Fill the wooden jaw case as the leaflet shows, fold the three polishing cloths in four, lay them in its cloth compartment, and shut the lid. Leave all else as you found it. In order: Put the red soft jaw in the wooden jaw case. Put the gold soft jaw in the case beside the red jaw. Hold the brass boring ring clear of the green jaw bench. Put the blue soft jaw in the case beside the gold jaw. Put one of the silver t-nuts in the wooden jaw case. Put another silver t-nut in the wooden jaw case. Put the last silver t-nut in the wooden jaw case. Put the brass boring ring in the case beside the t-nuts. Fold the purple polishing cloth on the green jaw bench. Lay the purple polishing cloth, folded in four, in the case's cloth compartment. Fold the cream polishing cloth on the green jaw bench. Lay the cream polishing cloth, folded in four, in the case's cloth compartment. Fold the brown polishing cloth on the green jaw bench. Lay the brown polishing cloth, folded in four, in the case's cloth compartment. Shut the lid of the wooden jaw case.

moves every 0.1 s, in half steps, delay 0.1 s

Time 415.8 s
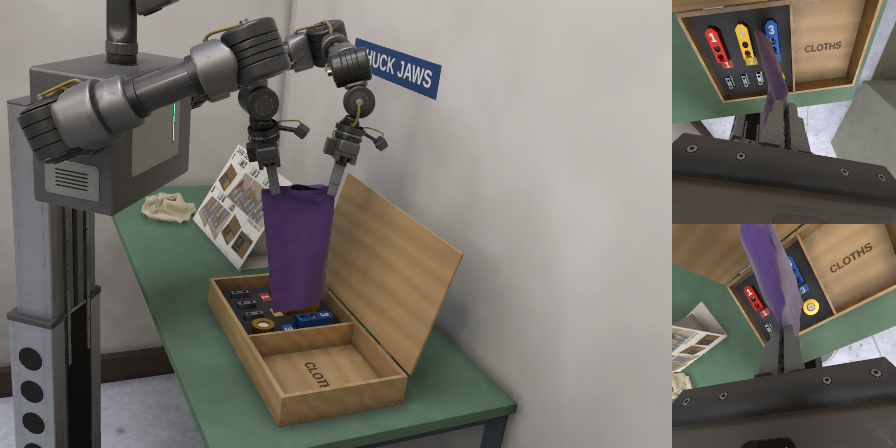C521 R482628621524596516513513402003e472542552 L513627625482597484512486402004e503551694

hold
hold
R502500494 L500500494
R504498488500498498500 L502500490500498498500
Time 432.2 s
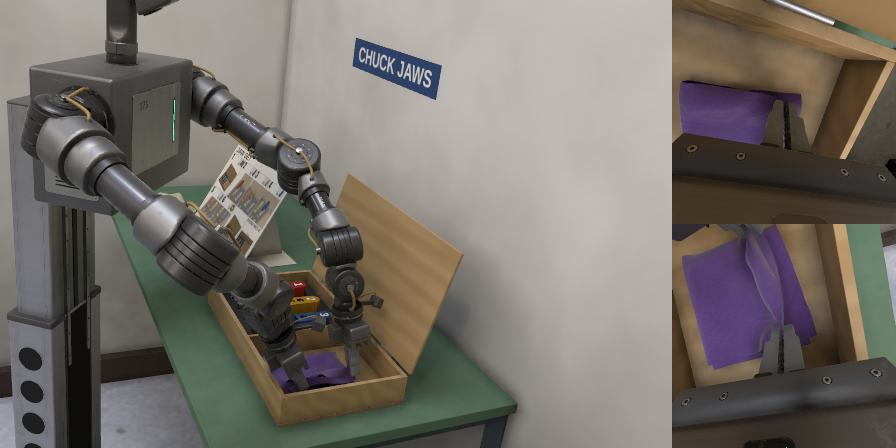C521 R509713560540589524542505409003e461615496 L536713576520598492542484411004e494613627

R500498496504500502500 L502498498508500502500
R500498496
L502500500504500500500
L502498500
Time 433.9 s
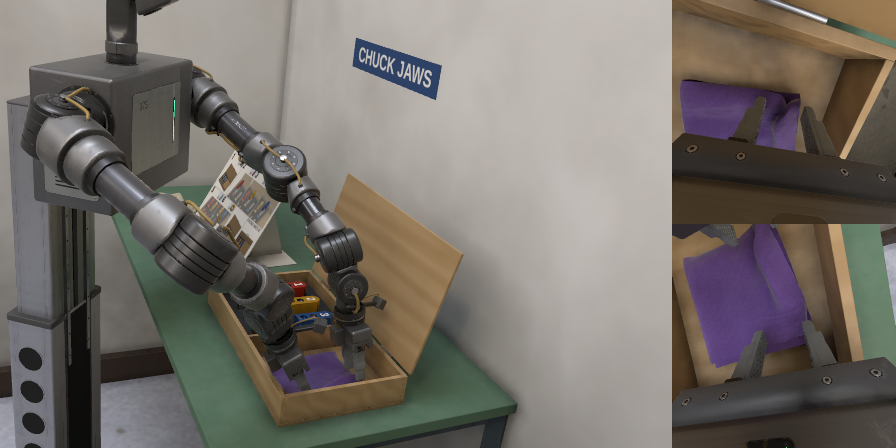C521 R509713559539589526542508410045e461614495 L537713576518598497542489410045e487616618

L500498500
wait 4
R498498500
R498494500 L498494500
R496488500 L496488502
R494480500 L496480502498500500500
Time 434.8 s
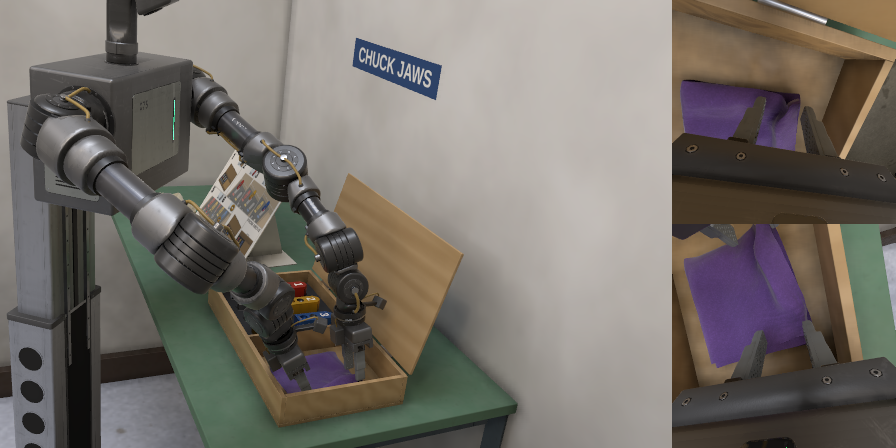C521 R509712559539589526542508410045e461613495 L536713576518598497542489410045e487615619

R490474500 L494474502496500502500
R488468500 L492466500494500504500
R486462500 L492460502494500504500
R484458500498500502500 L488456504494502504500e537470547
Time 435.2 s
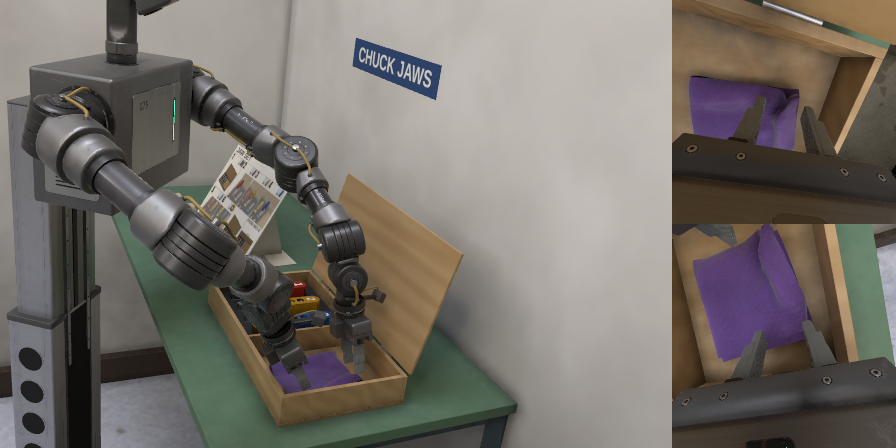C521 R508708559539589526542508410045e460611493 L536708576517598495542488410045e493610624

R482454502 L486454506494502504500e537468545
R482450508 L484448508494502506500e533466551
R480448512498498502500 L482446512494502508500e531460547
R480444514498498504500 L480442514492502510500
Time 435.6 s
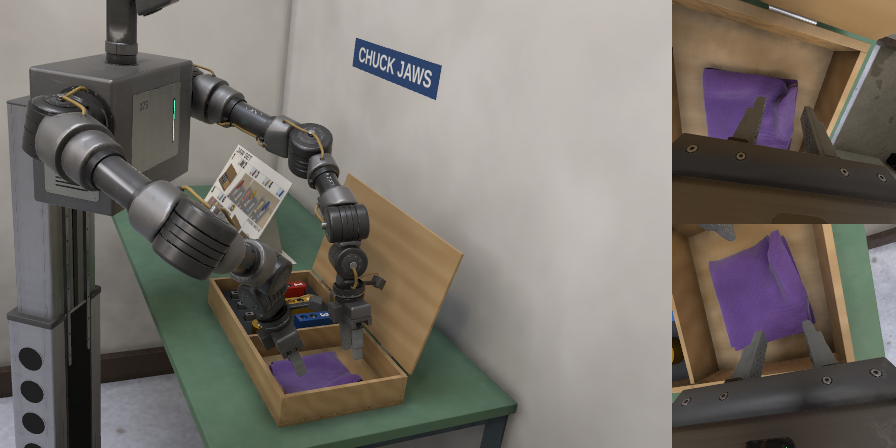C521 R504698560538589525542508410045e461603491 L533698577514599491542486410045e501602635

R478442516 L476442516492502510500
R478440516498500504500 L478440516492500508500
R478444514498500504500 L478444514494502508500
R482450512498500504500 L480450512494502508500
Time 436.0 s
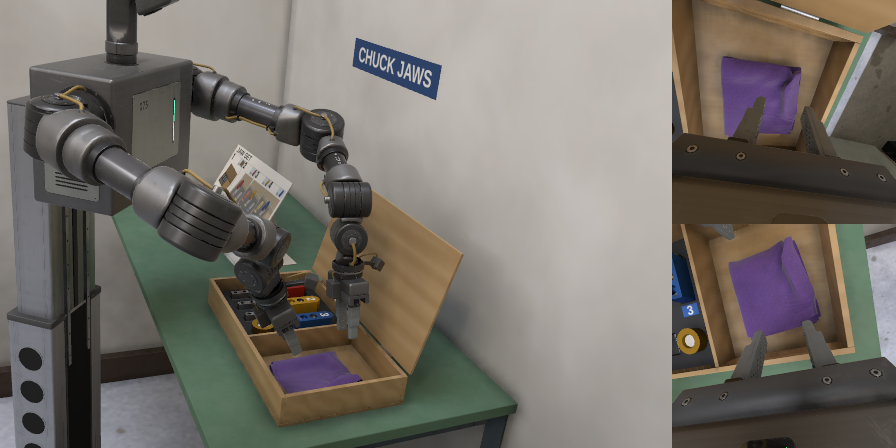C521 R500687563536590524542507410045e463595491 L529687580509599486542483411045e506595645

R484460510 L484460510
R490470508 L490472506496500506500
R494484504500500502500 L494484504
R496494502
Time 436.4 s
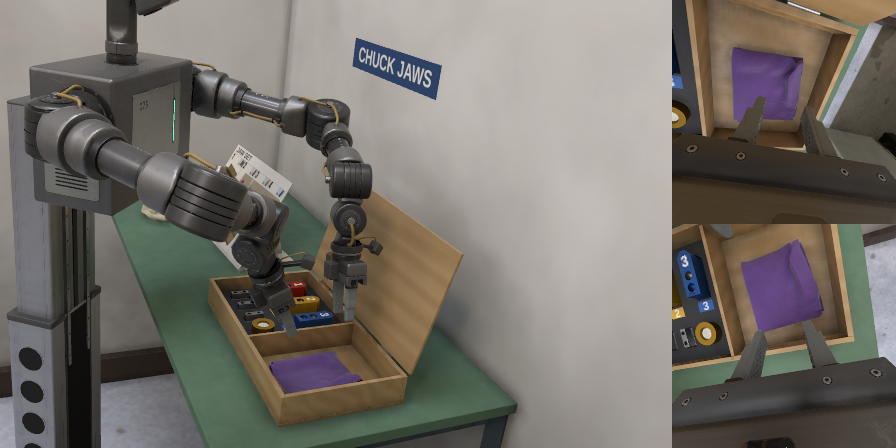C521 R498680564535591524542507410045e464590492 L526680582505598483542483411045e508592649

hold
hold
L498500500
hold
hold
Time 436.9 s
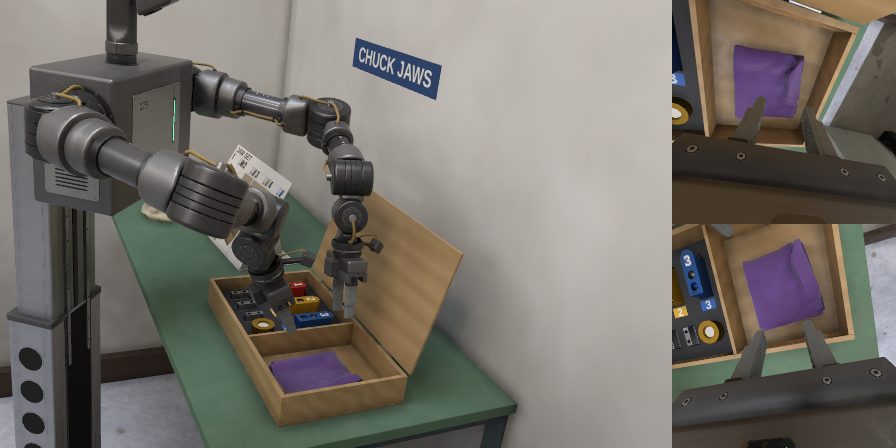C521 R497680565534591524542508410045e464590492 L526680582504598483542483411045e508591649

R500498500 L498498504500504500500
R498498500498498500500 L496498508502510500500
R496494498498496502500 L492494518502518498500
R494494498496492502500e504484504 L486492524502524498500
R492490496496490502500 L483488534502532498500
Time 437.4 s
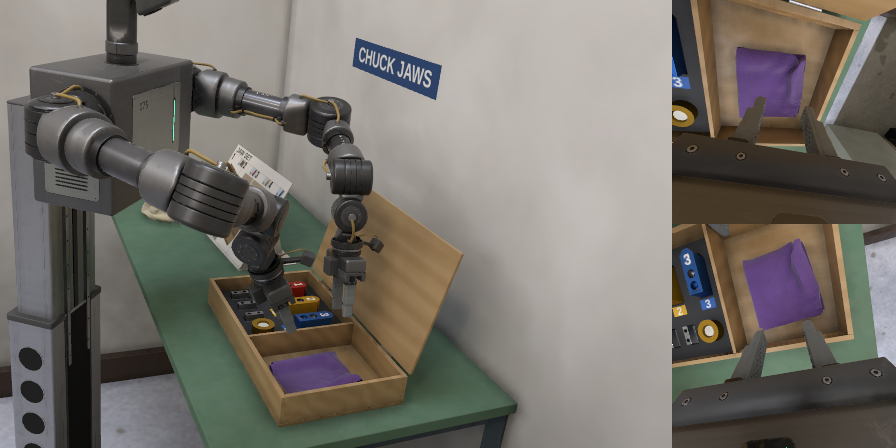C521 R497680564533591523543507410045e464589493 L525680583504599484537483409045e508591650

R488490498496488502500 L481488538502536498500
R486486496494488504500 L481486542502540496500
R486486496494486504500 L479488540504540496500e507470532
R484484494492484504500 L479488540504540498500e507472532
